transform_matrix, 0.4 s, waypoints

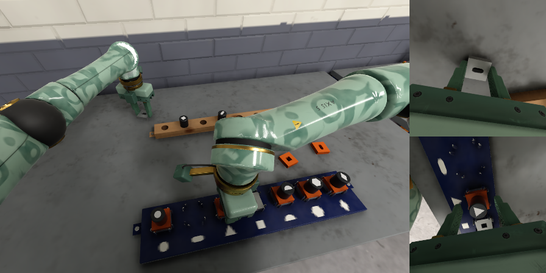R 308 -47 62, 1 1 -100, 98 21 1, 61. L 667 237 16, 0 -1 -100, -22 -98 1, 40. Base. Head 0 49. Camera 173 0 441, 66 0 -75, 0 -100 0
right matrix: -0.208 0.978 0.011 0.308 0.978 0.208 0.009 -0.047 0.007 0.013 -1.000 0.062; gripper: 0.061
left matrix: 0.976 -0.219 -0.001 0.667 -0.219 -0.976 -0.011 0.237 0.002 0.011 -1.000 0.016; gripper: 0.040
base: 0.000 0.000 0.000
head: 0.001 0.851

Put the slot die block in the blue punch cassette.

right matrix: -0.208 0.978 0.011 0.309 0.978 0.208 0.009 -0.047 0.007 0.013 -1.000 0.068; gripper: 0.060
left matrix: 0.976 -0.218 0.000 0.665 -0.218 -0.976 -0.010 0.237 0.002 0.010 -1.000 0.023; gripper: 0.029
head: 0.004 0.851
